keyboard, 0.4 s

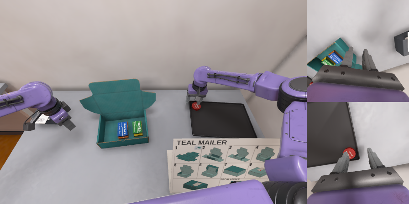R 232 636 482, 0 100 -1, -100 0 8, 57. L -377 543 284, 0 100 0, -79 0 61, 30. Base. Head -9 53. Camera 739, 0 80 60, 100 0 0

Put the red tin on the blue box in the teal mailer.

R> d24 f3 w15 e1
